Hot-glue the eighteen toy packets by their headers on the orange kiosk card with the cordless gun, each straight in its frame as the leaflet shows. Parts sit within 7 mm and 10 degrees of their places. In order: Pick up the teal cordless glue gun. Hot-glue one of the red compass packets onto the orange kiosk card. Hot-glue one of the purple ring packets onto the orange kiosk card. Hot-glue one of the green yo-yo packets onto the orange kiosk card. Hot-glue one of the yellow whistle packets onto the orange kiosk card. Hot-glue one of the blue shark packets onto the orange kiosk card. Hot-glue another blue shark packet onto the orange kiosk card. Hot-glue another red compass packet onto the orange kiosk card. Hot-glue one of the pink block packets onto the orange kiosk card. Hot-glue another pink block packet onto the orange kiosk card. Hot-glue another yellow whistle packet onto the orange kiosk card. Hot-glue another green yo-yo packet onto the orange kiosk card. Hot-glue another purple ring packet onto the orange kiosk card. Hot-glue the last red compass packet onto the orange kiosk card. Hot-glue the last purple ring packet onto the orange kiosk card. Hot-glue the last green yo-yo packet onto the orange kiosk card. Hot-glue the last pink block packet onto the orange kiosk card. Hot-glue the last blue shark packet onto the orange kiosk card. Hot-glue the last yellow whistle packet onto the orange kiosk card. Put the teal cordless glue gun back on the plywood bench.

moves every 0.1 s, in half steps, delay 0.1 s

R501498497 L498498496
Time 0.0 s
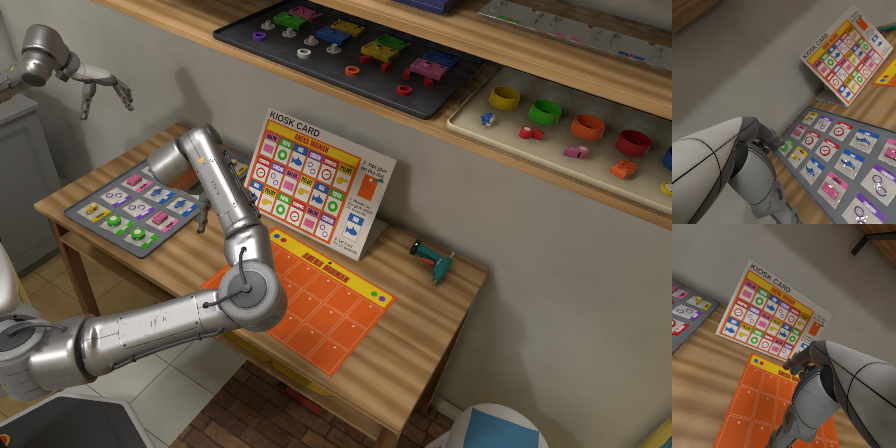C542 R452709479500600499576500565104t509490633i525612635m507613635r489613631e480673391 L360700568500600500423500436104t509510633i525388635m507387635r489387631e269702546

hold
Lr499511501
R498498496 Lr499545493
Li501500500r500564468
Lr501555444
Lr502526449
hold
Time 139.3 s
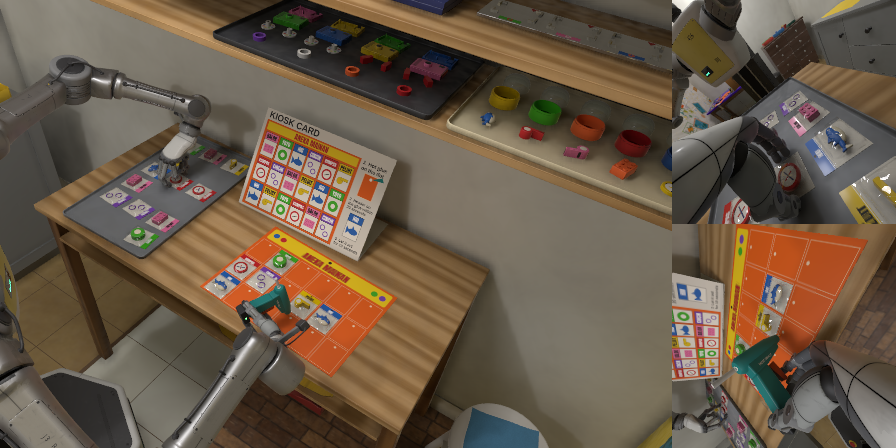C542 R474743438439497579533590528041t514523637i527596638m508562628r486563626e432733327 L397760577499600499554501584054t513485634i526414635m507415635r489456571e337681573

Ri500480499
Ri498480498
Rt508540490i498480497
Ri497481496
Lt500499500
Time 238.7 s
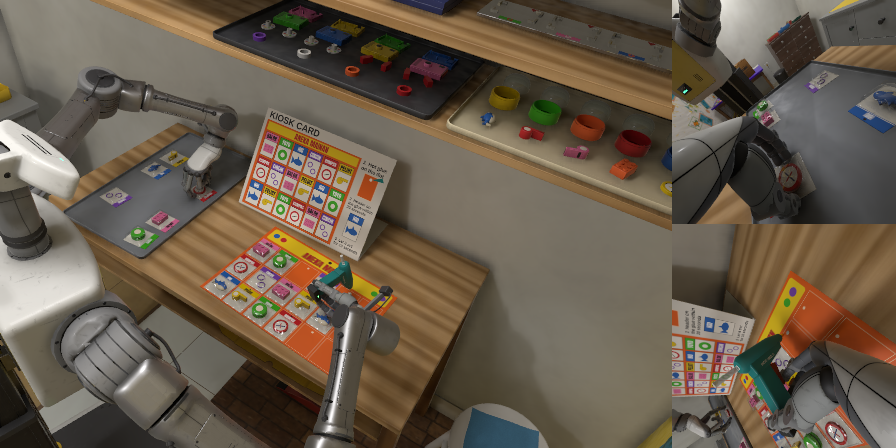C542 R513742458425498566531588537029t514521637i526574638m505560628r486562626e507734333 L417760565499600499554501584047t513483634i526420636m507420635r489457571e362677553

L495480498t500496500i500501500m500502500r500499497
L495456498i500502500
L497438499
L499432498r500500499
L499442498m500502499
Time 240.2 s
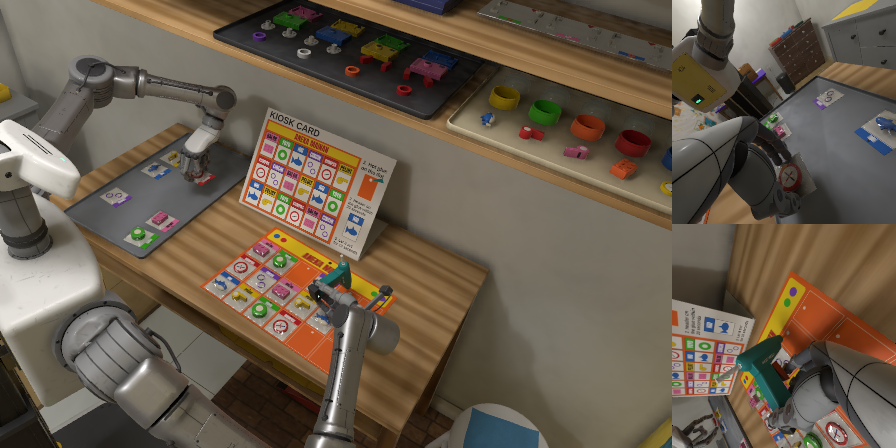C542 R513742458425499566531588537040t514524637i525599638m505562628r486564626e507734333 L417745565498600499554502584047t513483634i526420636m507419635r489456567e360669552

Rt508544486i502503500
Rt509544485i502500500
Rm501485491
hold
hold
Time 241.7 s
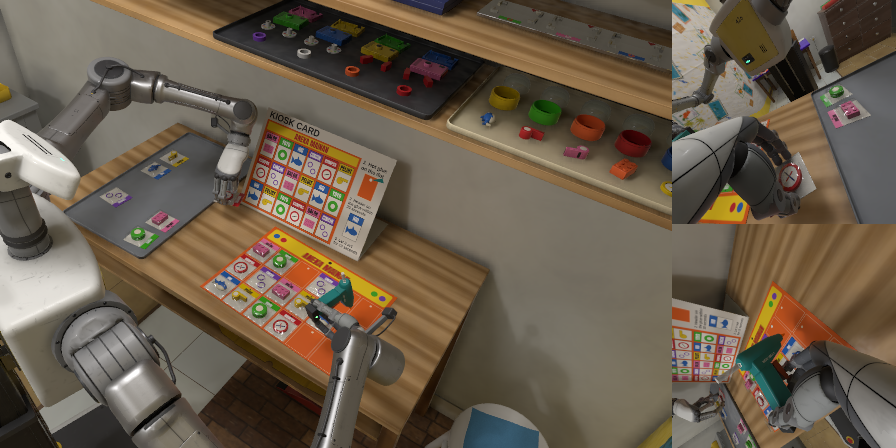C542 R512732433426499567531588536044t514526637i527606637m508565629r486565627e500723312 L445744540498600498517502598047t513483634i526420636m507419635r489456567e372669550

R494498409 L583500425501466497500e547498487
R494496413 L583500425500466496500e546494486
R494498427 L583500425500466496500e550496484
R494498445 L586498425498466496500e553496480
R495498469 L586498425499466498500e555496477
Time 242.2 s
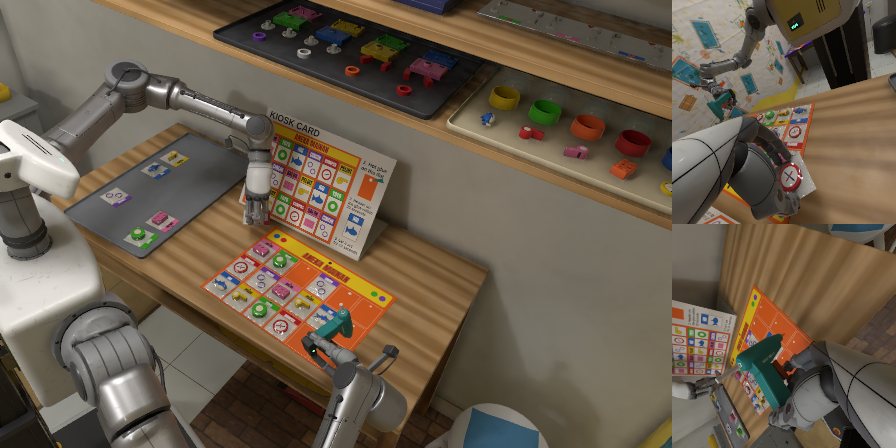C542 R511732412426499567531588536044t514526637i527606637m508565629r486565627e488718297 L467744520499600499488501599047t513483634i526420636m507419635r489456567e384667546

L585498428499466498500e556494474
R497498499 L583498425501466497500e559490470
L583498425500466496500e561484465
L581498421500466496500e564480459
L581498421500466496500e566480453
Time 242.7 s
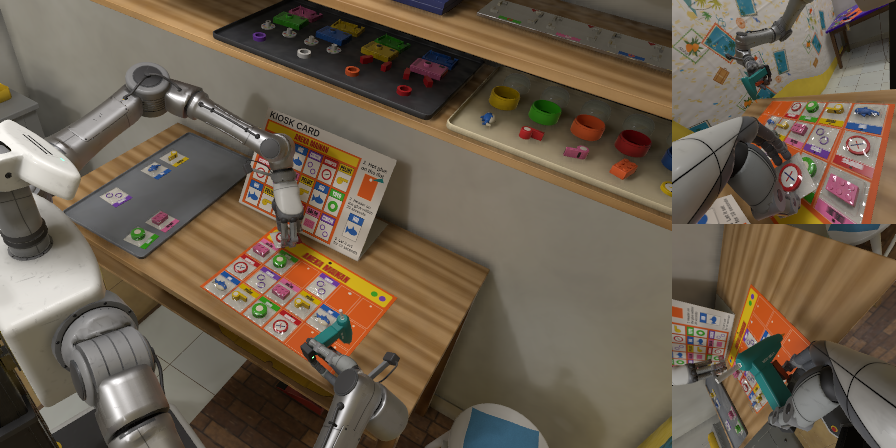C542 R511732410425499566531588537044t514526637i527606637m508565629r486565627e485718295 L489744501499600498459502591047t513483634i526420636m507419635r489456567e399664539

L581500421501466497500e568474443
L580502424501464497500e574472434
L583500425501464497500e574470425
L582500427500466496500e576470415
L583500429502466495500
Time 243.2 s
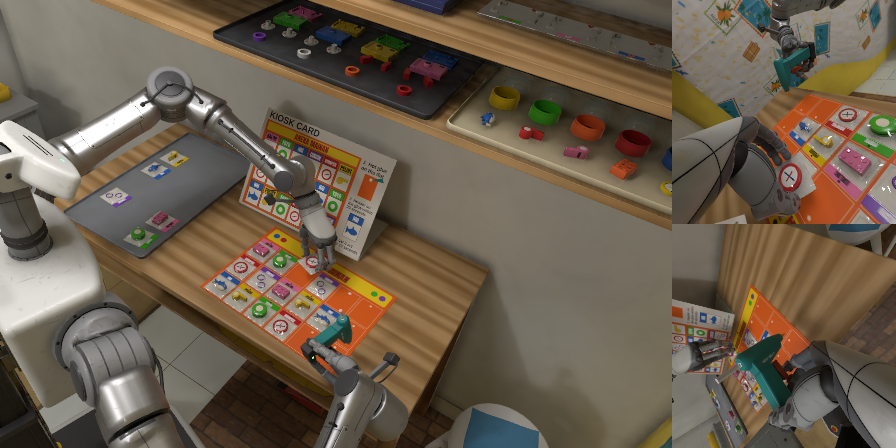C542 R511732409425498566531588537044t514526637i527606637m508565629r486565627e485718295 L510745481500600498433501575047t513483634i526420636m507419635r489456567e417657523

L579506431503466496500
L567526437501472497500
L552548452501478497500
L529558474
L509552491
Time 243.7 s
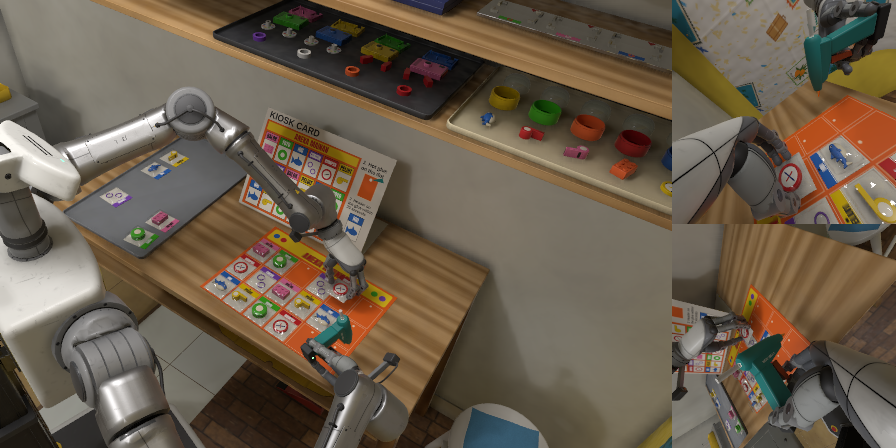C542 R511732409425498566531588537044t514526637i527606637m508565629r486565627e485718295 L527752466500600498418501557047t513483634i526420636m507419635r489456567e433655500

L498532501
L496510502
hold
hold
hold
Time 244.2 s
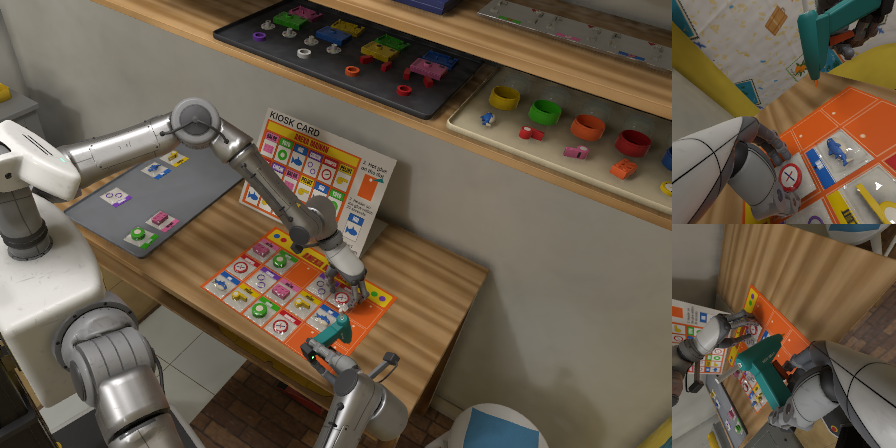C542 R511732409425499566531588537044t514526637i527606637m508565629r486565627e485718295 L528758465502600499417502556047t513483634i526420636m507419635r489456567e436659498

hold
L496498502
R496496502 L496496502
L496496502
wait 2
L499504498
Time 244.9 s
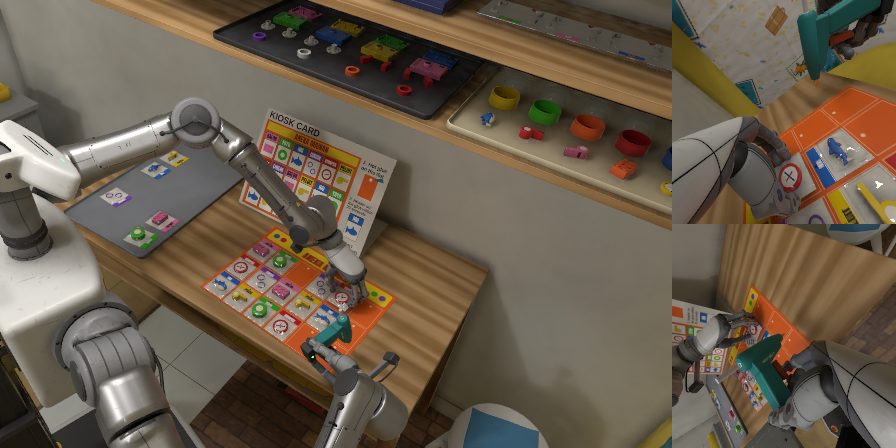C542 R511732410425498566531588537044t514526637i527606637m508565629r486565627e485718295 L528758466502600499417502556047t513483634i526420636m507419635r489456567e436659498

L501508497
L500510496
L499508498
L497506499
L497504499
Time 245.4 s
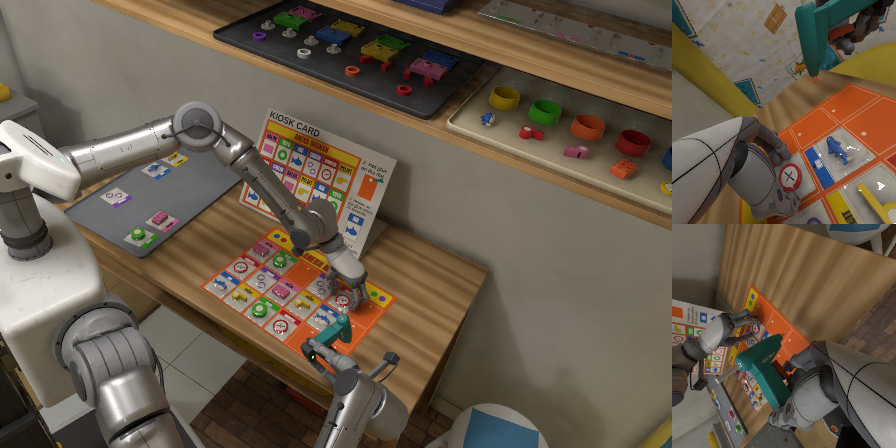C542 R511732410425498566531588537044t514526637i527606637m508565629r486565627e485718295 L529760465502600499417502556047t513483634i526420636m507419635r489456567e437661497

L497502499
hold
hold
R486498512 L497502499t500498500i500501500m500501500
R473500522 Lt500499500i500501500m500500501
R463508530 L496502500t500501500i500499500m500499500
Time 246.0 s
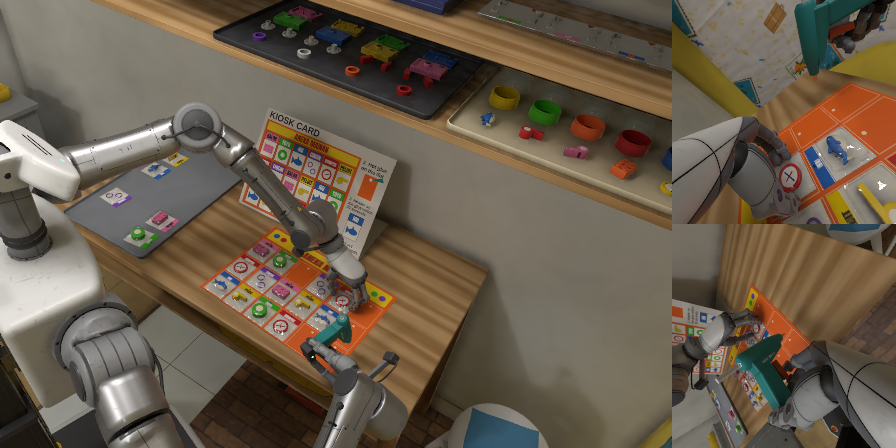C542 R510732410425498566531588537044t514526637i527606637m508565629r486565627e486718295 L529760465501600499417502556047t513483634i526420636m507419635r489456567e437661497

R465518529
R476526519 L494500501t500502500i500498500m500498499
R488528506 L494496501i500498500m500498500
R494518501 L494480501t500503500
L493460499
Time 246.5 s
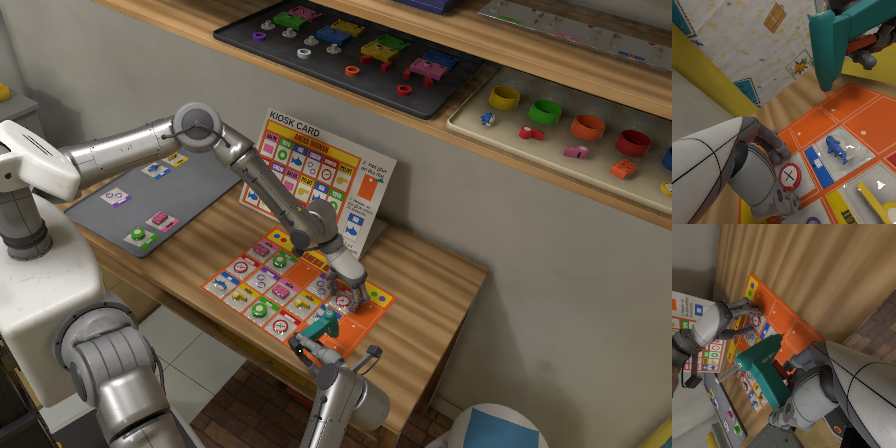C542 R504738416425498566531588537044t514526637i527606637m508565629r486565627e486721296 L528760465501600499417502556049t513484634i526418636m507417635r489456567e437661497

L487434502t500499500i500498500m500499500r500500502
L475422508500506500500t500498500r500501503
L444434526500514500500t500497500
R498498501 L412458542500524500500r500500502
L393480554500528500500r500500501e426496598
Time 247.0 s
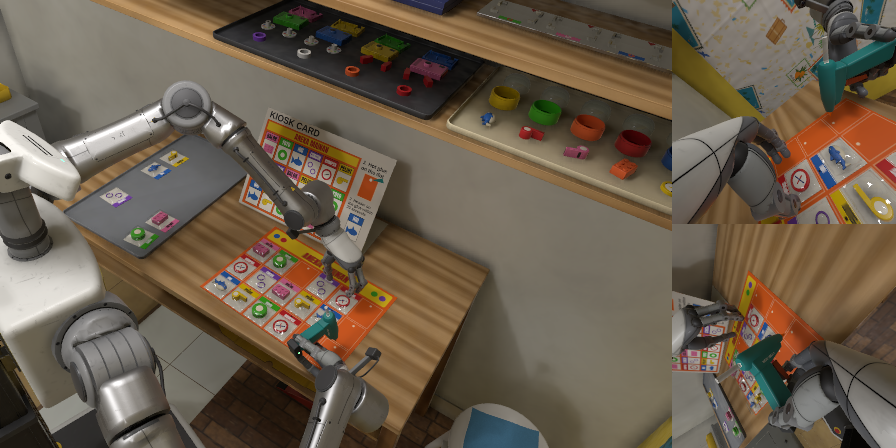C542 R504738416425498566531588537044t514526637i527606637m508565629r486565627e485721296 L523746467502600499420502560051t513484634i526416636m507416635r489457570e430651503

L390492558498530501500e421514600
L390498558499530503500e417528598
L392500557499530503500e415534590
L389500556499530503500e413532580
L387500552499530503500e411532572
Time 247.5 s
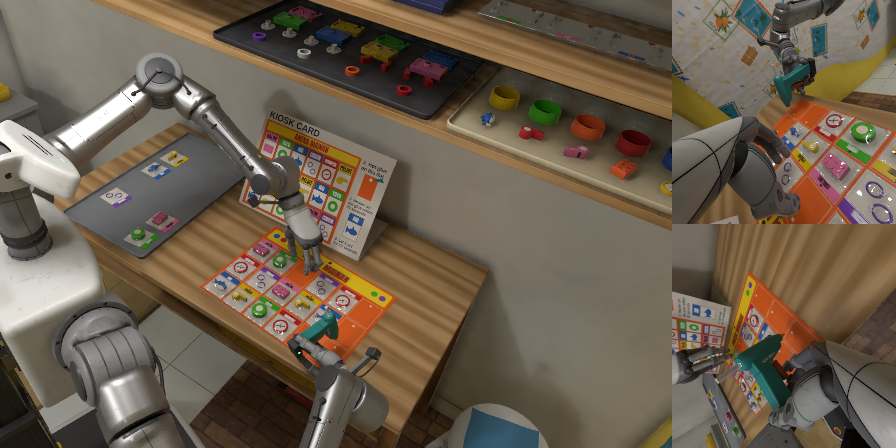C542 R504739416425498566531588537044t514526637i527606637m508565629r486565627e485721296 L497744482503600499437502578050t513483634i526416636m507416635r489457571e409651527

L387500550499530503500e409530564
L386500549499530503500e409528555
L386502549499530503500e410528548
L387502550499530503500e412526540
L388504554499530503500e413524533
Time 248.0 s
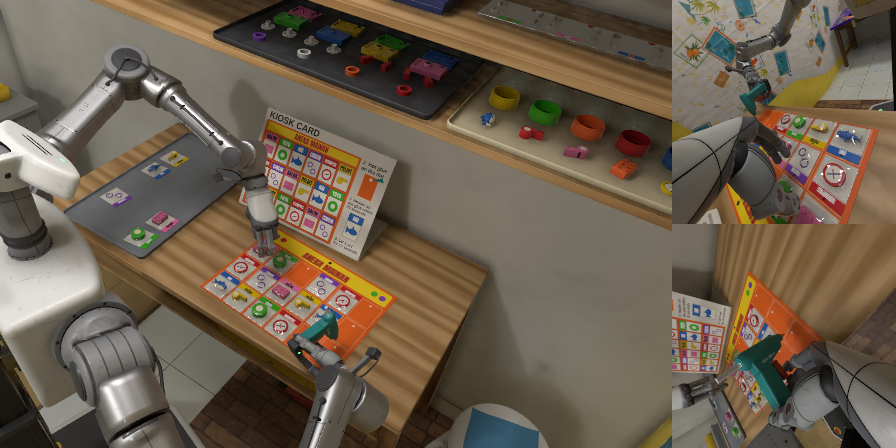C542 R504739416425498566531588537044t514526637i527606637m508565629r486565627e485721296 L469744495502600498459502591050t513483634i526416636m507416635r489457571e385656543

L390504558499530503500e417522526
L389502560500530504500e414518521
L389498560500530504500e418512515
L390498558499530503500e421508508
L391496555499530503500e426504504
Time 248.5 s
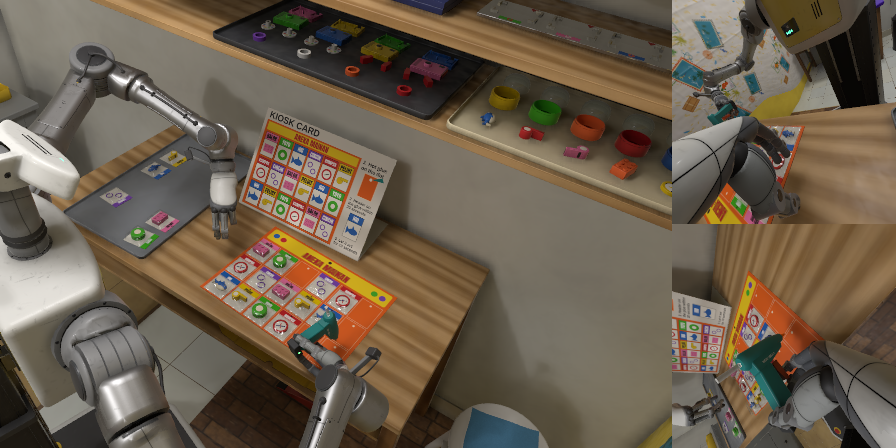C542 R504739416425498566531588537044t514526637i527606637m508565629r486565627e485721296 L442744509501600498484502599050t513483634i526416636m507416635r489457571e362660550

L391498555501530502500e430502499
L390498553501530502500
L389500551500530504500
L390500549500528504500
L389500551501530502500e436498488
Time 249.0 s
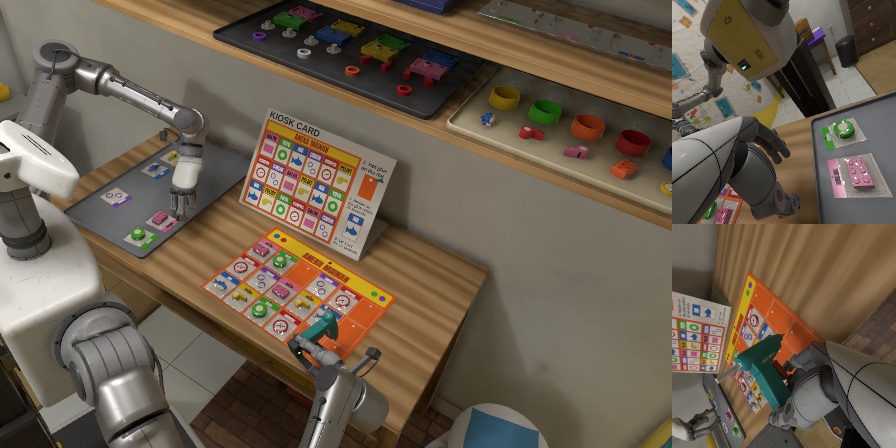C542 R504739416425498566531588537044t514526637i527606637m508565629r486565627e485721296 L415744523501600498509502600050t513483634i526416636m507416635r489457571e341661550

L388502554501530502500e436496485
L390500553502530504500e440498483
L391502550500530504500e439502481
L392502552500530504500e443500480
L390502553501530502500e444498477
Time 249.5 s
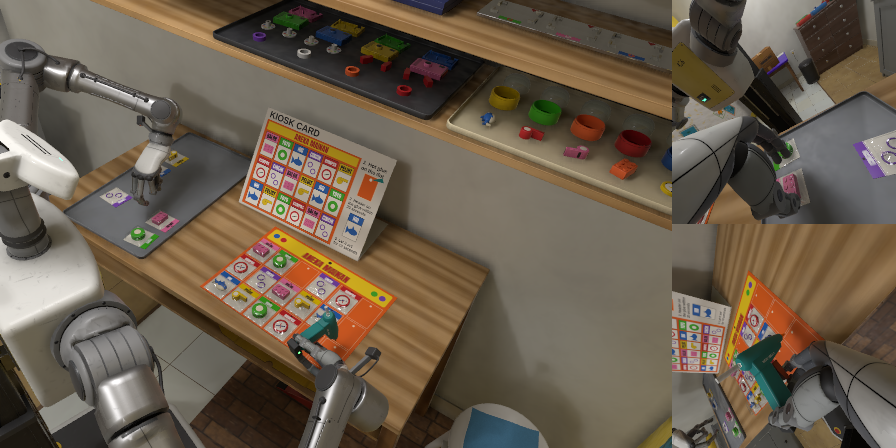C542 R504739416425498566531588537044t514526637i527606637m508565629r486565627e485721296 L388744537500600498534502594050t513483634i526416636m507416635r489457571e322660545

L393502554501528502500
L398502551502526504500
L419516539502522504500
L444528526501516502500
L471524513501508502500
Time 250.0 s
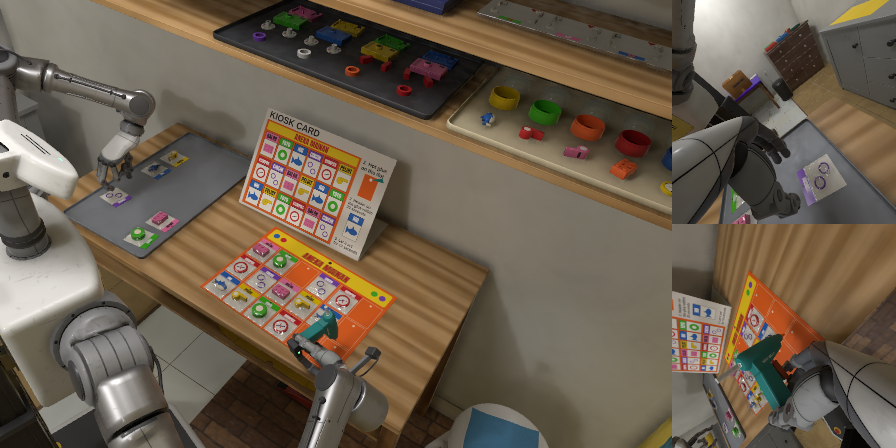C542 R503738416425499566531588537044t514526637i527606637m508565629r486565627e485721297 L363745550500600498555502583050t513483634i526416636m507416635r489457571e309660539

hold
hold
L497498499
hold
hold
R499498498
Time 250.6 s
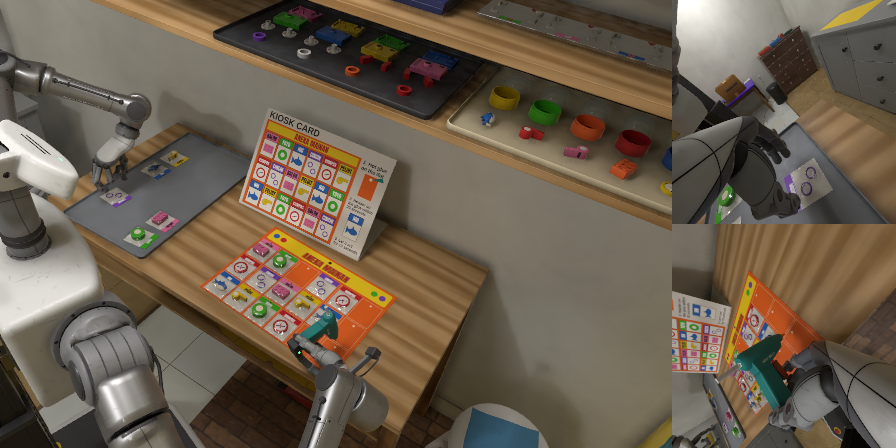C542 R504738416425499566531588537044t514526637i527606637m508565629r486565627e485721297 L359748552499600498558502582050t513483634i526416636m507416635r489457571e308661539

hold
hold
R498498496
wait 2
R500506500498496501500 L492516502t500501500i500499500m500498500
R501516502496494502500 L485534505500502500500
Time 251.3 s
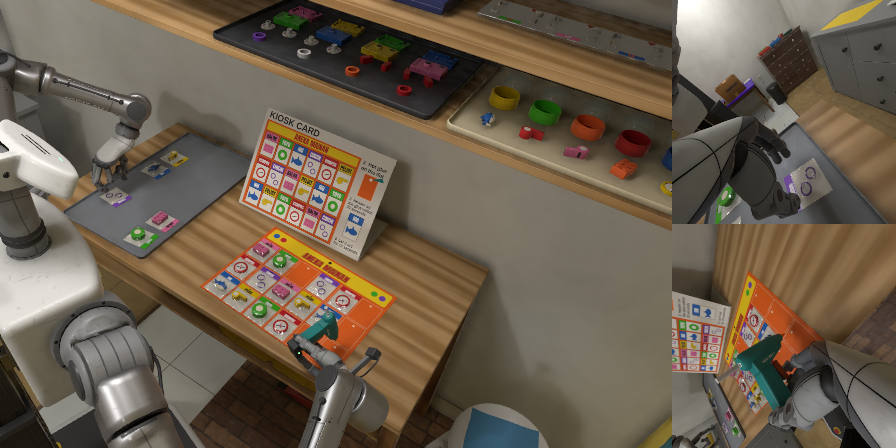C542 R504739416425499566531588537044t514526637i527606637m508565629r486565627e485721296 L359748552499600498558502581050t513483634i526416636m507416635r489457571e308661539

R501518502495492503500 L483546506
R498514501 L487546505t500501500
R500508500497496499500 L494538501
L496528497
R499498498 L499514498
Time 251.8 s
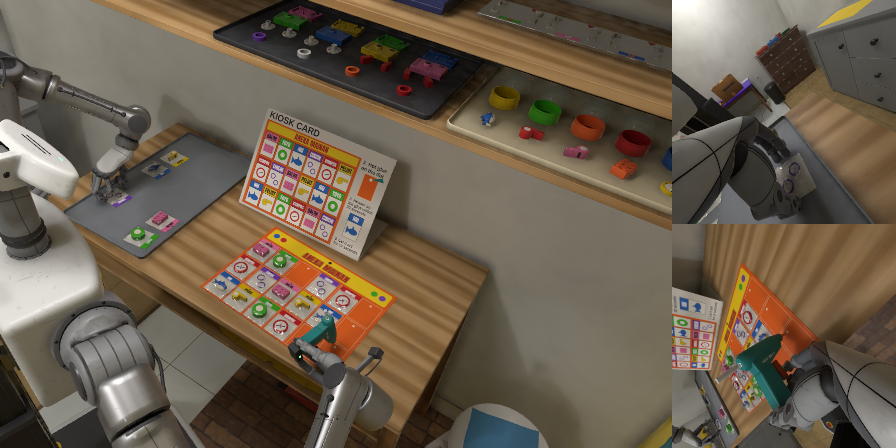C542 R504743416422500562527590535044t514526637i527606637m508565629r486565627e488722299 L357759553499600498559502581053t513484634i526415636m507414635r489457571e309664541

hold
L497504499
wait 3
Rt505526493i500506498 Li500499499
Rt506533491i500492502 Lt500501500
Rt507539488i502479503
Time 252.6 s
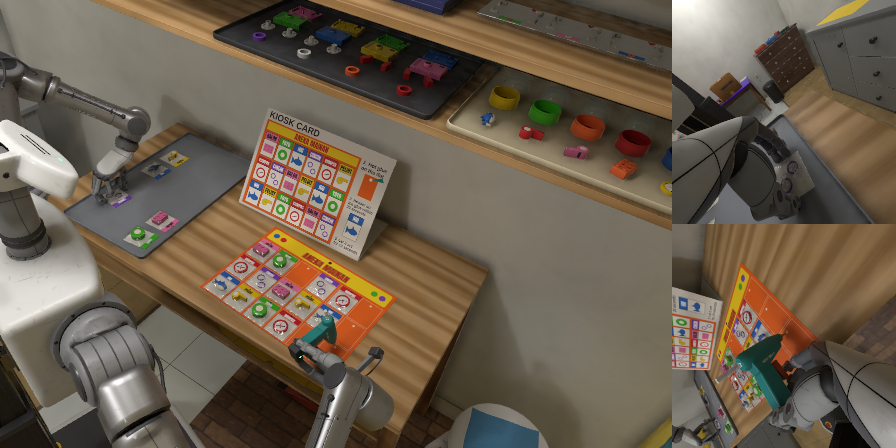C542 R504743416422500562527590535045t514525637i527607637m508565629r486565627e488722299 L356760553499600499559501581053t513484634i526415636m507414635r489457571e309665541

Rt508541488i503479503
Ri501479501
Ri500479499
Rt508541489i499480499
Rt508541489i498480497
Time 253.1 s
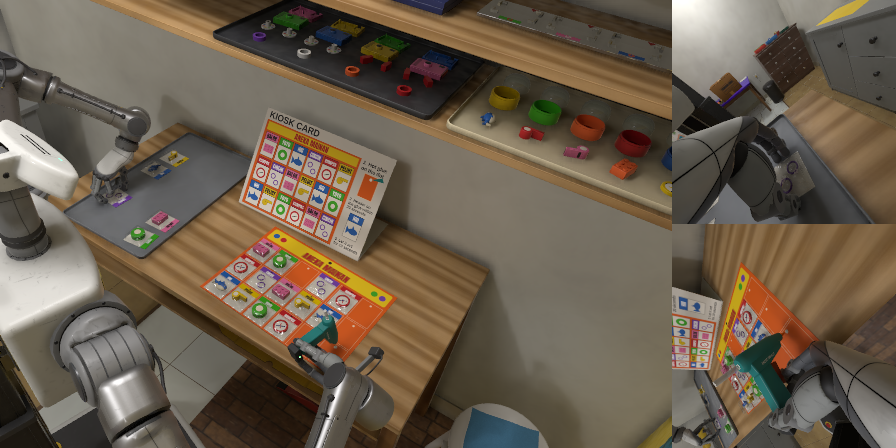C542 R504743416422500562527590535032t514523637i529580640m508563628r486563626e488722299 L356760553499600499559501581054t513484634i526414635m507414635r489457571e309665541

Rt508541489i496481497m498487492
hold
Lm500501500
Rt506533492
Rt508541489 Lt500499501i500501501m500502500
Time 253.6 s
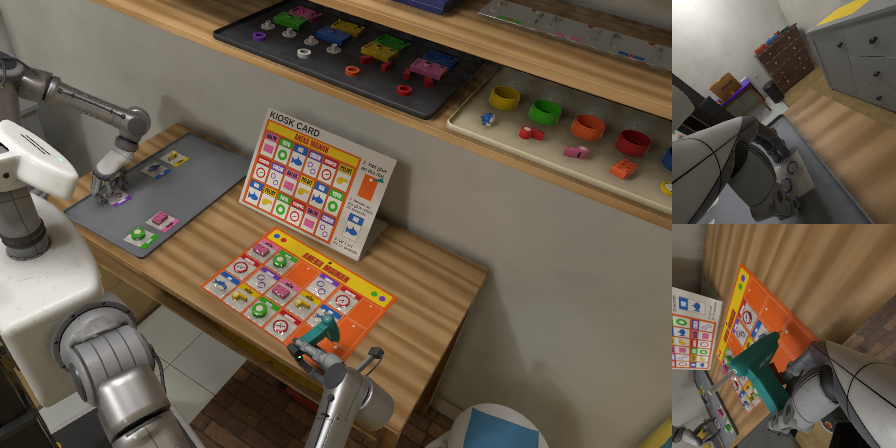C542 R504743416422500562527590535030t513520637i528572639m510560627r487561625e488722299 L356760553499600499559501581053t513484634i526414635m507414635r489457571e309665541

Rt508544489 Lt501496501i500505501m500505500
Rt508544489i498488498 L497506499t501495500m500505500
Rt508544488 L497508499i500506500m500505500
Lt501495500i500505500m500504500
L496506497t500496499i499503499m500501499r500500499
L496502497i499501499r500500498
L497492499r500500497
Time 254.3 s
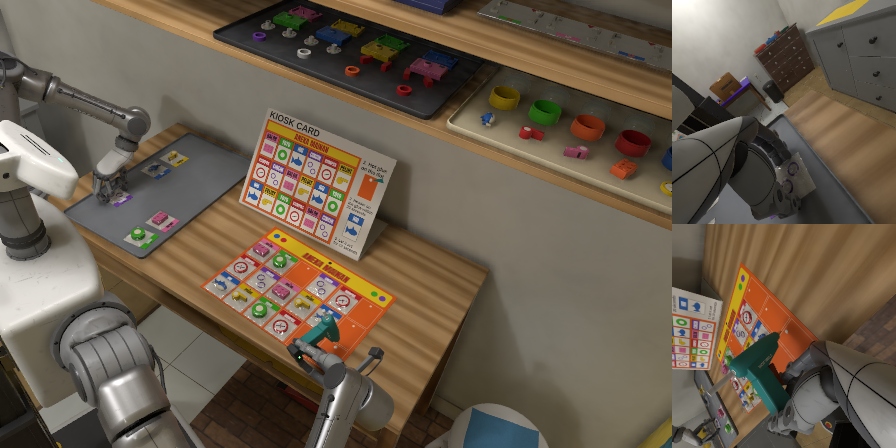C542 R504743416422500562527590535030t513519637i529571639m509559627r487561625e488722299 L356760553499600499559501581047t513483634i526420636m507420636r489457571e309665541

L497478499m500501500
L499456498
L498438496
L498434496
L499440498
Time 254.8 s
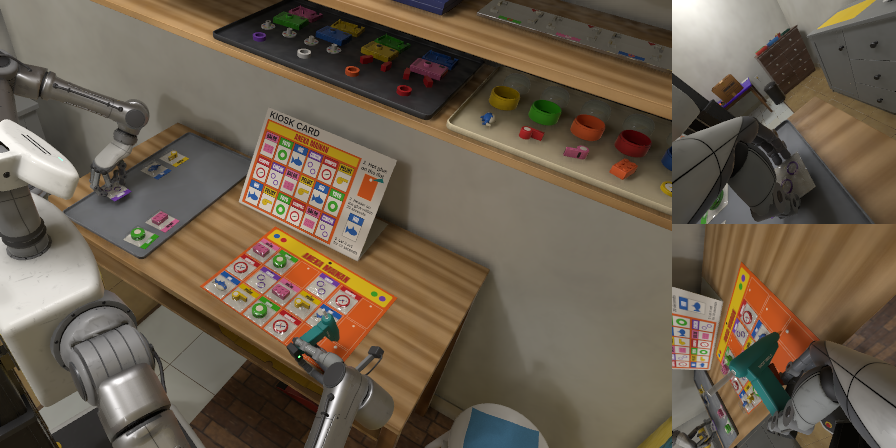C542 R504743416422500562527590535030t513519637i529571639m509559627r487561625e488722299 L356752553499600499559502581047t513482634i525419635m507419635r489457568e307662539

L500462500
hold
hold
hold
hold
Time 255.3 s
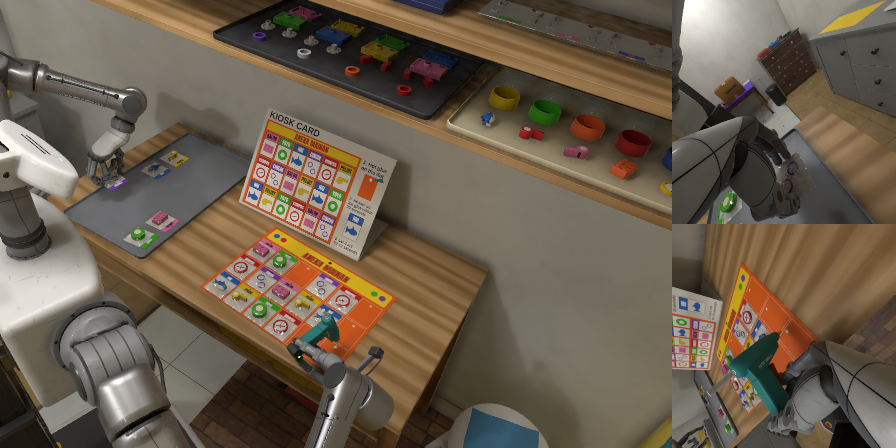C542 R504743416422500562527590535030t513519637i529571639m509559627r487561625e488722299 L356744553499600498559502581047t513482634i525419635m507419635r489457568e305660537

hold
hold
L499500498
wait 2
Lt499496500i501502500r500499499
Lt499496500
Rt507538491i502515500 Lt499497500
Rt508543489i500509501 Lt499497500m500503499
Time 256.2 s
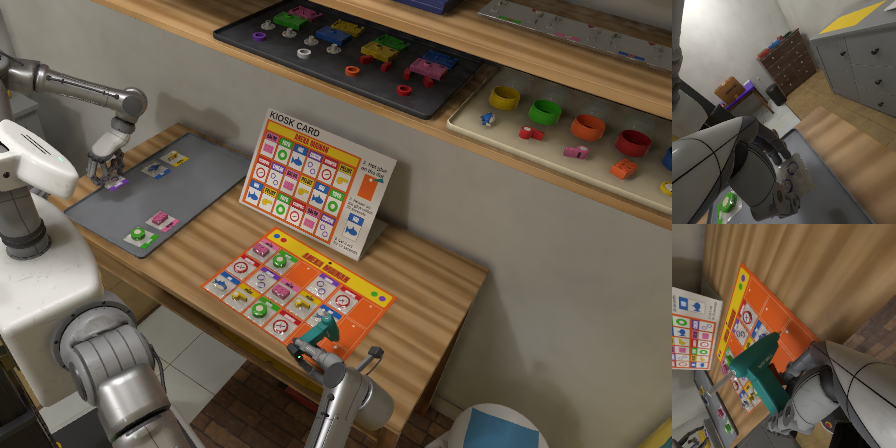C542 R504743416422500562527590535030t513519637i529571639m509559627r487561625e488722299 L356745553499600498559502581047t513482634i526419635m507419635r489456567e305660537

Ri496517500 Lt499497500
Rt508544488i494517499 Lt499496500
Ri494520497 Lt499496500m500502500
Rt508544487i498521497
Rt508544487i501517497m496486492
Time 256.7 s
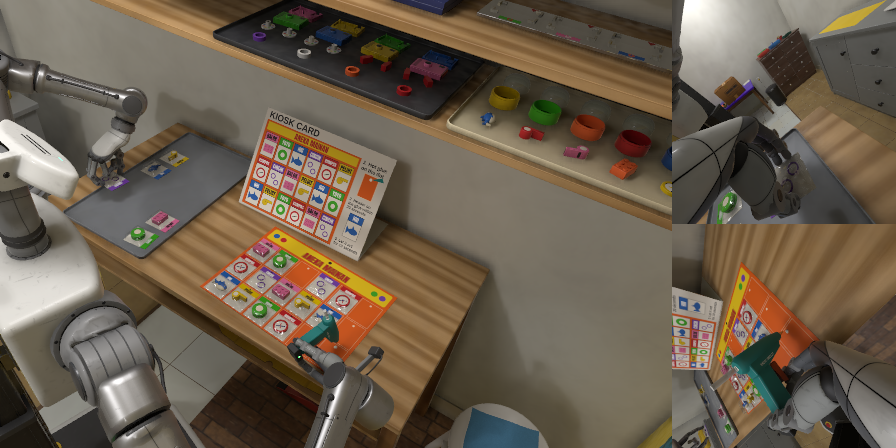C542 R504743416422500562527590535039t514522637i526592639m510562628r487563626e488722299 L356745553499600498559502581047t513483634i526420635m507419635r489456567e305660537

Rt509544486i502513497
hold
hold
hold
hold
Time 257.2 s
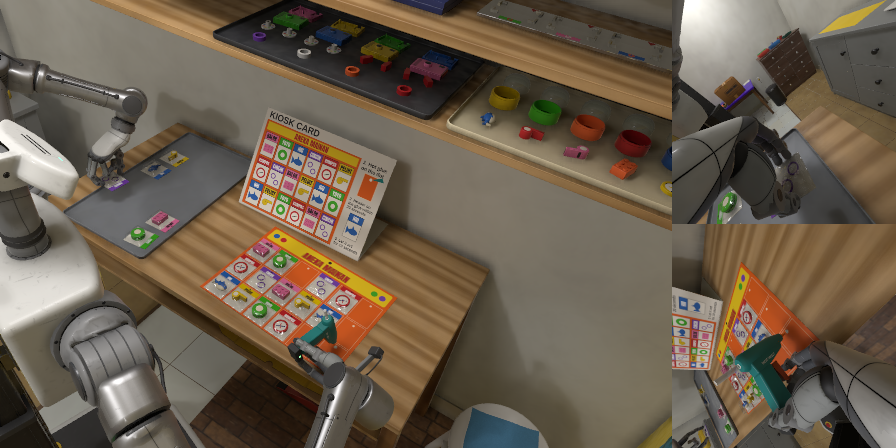C542 R504743416422500562528590535046t514524637i528608636m508563628r486563626e488722299 L356745553499600498559502581047t513482634i526420635m507419635r489456567e305660537

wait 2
Le496514502
hold
L498500496e495520503
Le495518503
R497484499 L510498488500496500500
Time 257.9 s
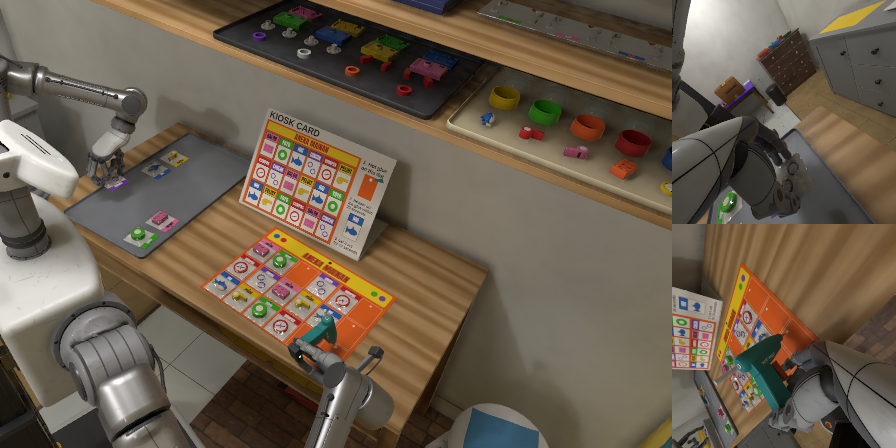C542 R504743416422500562528590535046t514524637i528608636m508563628r486563626e488722299 L357744552499600498559502581047t513482634i526420635m507419635r489456567e304663538

R500462500 L527494478500492500500
R515448490 L550492457500486500500
R537450475 L569496441500482500500
R557464462 L583498429500478500500
R571482458 L588500426499474498500
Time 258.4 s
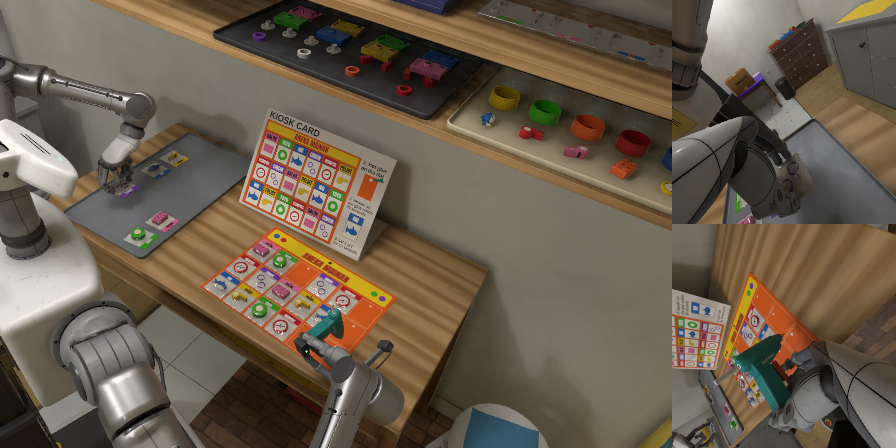C542 R509733413422500562528590535046t514524637i528608636m508563628r486563626e489717298 L368744543498600499550502587047t513482634i526420635m507419635r489456567e307665540

R579494456 L594498424499472498500
R579498453 L595498421499472498500
R577498452 L595498421499474498500
R575496453 L593498422498474496500e562514525
R562496460 L592500425498474496500e568512524
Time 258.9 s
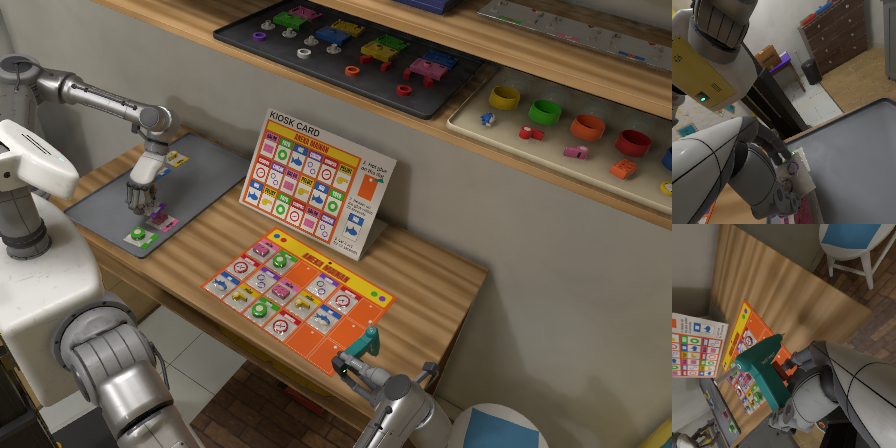C542 R529732401422500562527590535046t514524637i528608636m508563628r486563626e493715301 L392744523498600499528501596047t513482634i526420635m507419635r489456567e319670546

R549498469 L591502427498472496500
R529500481 L592500429498472496500
R510500493 L592498429498472496500
L591496427498474496500e583516514
L591496427498474496500e588508510
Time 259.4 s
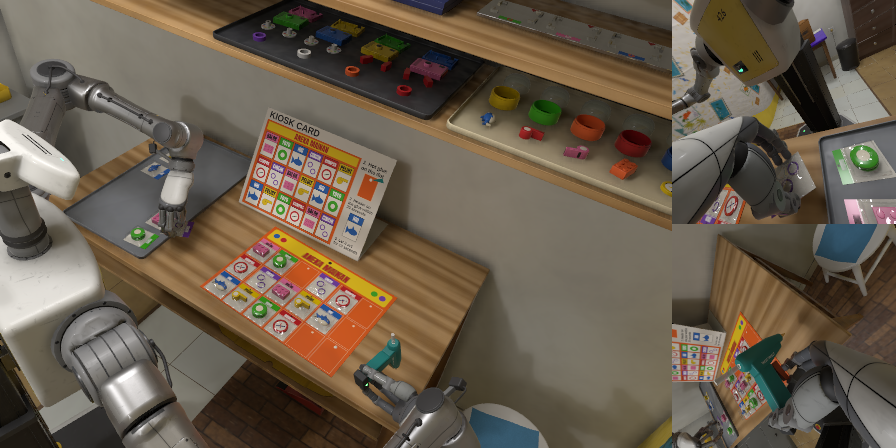C542 R538732396422500562527590535046t514524637i528608636m508563628r486563626e496715304 L416744505499600499505501600047t513482634i526420635m507419635r489456567e337674552

L593498426498472496500
L594500424499472498500
L592502425499474498500
L590500425500474496500
L588500426500472496500
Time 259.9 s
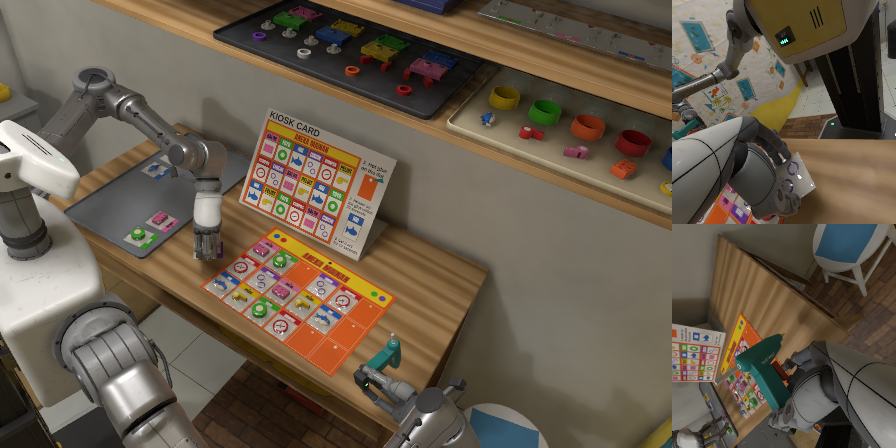C542 R538732396422500562527590535046t514524637i528608636m508563628r486563626e496715304 L439744485498600498482501598047t513482634i526420635m507419635r489456567e361677553

L590498425500472496500
L593500426498472496500
L596500425500474496500
L595500425500474496500
L592498425500474496500
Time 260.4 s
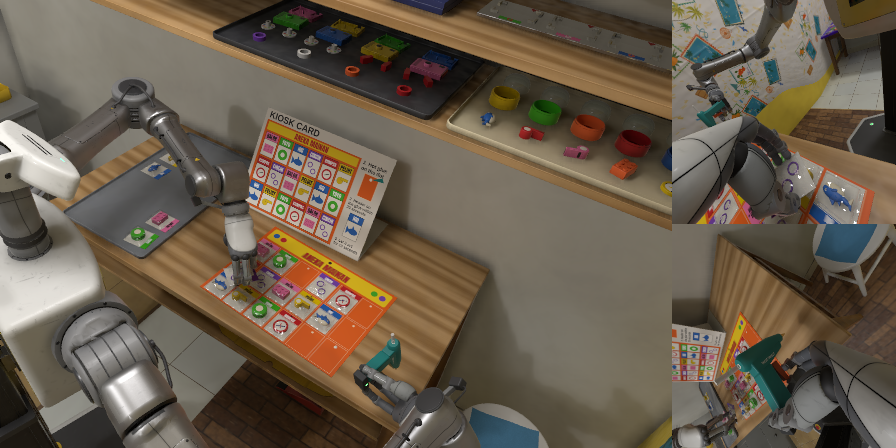C542 R538732396422500562527590535046t514524637i528608636m508563628r486563626e496715304 L463744466499600498459501591047t513482634i526420635m507419635r489456567e386679547

L588500426500472496500e591508454
L589500428501472497500e592510447
L591500427501472497500e589510442
L592500429500472496500
L592502429500474496500
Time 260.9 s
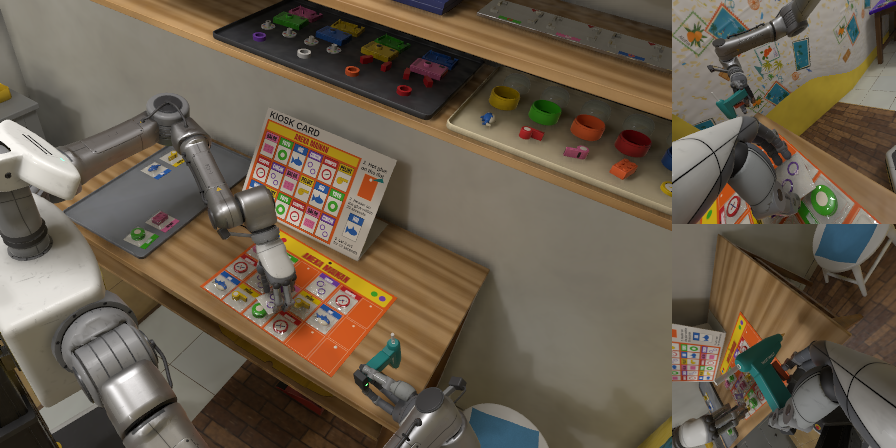C542 R538733396422500562527590535046t514524637i528608636m508563628r486563626e496715304 L487745447500600499439501579047t513482634i526420635m507419635r489456567e410680534

L594502428500474496500
L593502426501472497500
L593502426501472497500
L585518433500476496500e567508410
L570540444502480495500
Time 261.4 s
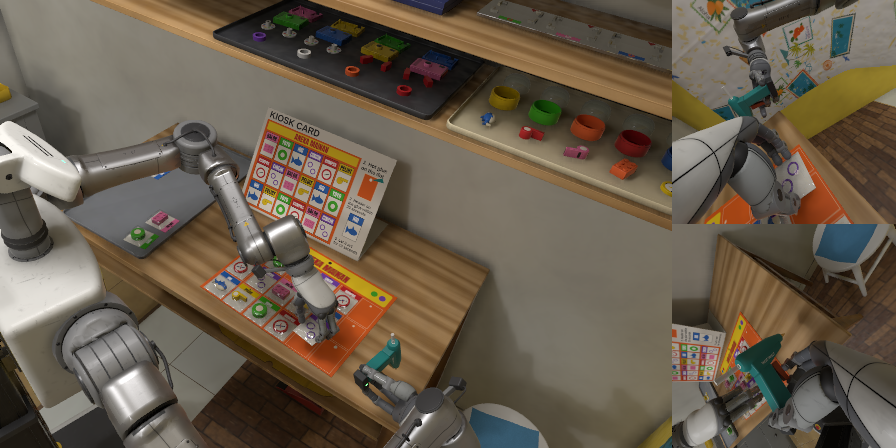C542 R538732396422500562527590535046t514524637i528608636m508563628r486563626e496715304 L511746428500600498422501563047t513482634i526420635m507419635r489456567e430685514

L544556467502486495500
L517560485
R496496502500502500500 L502544499
hold
hold
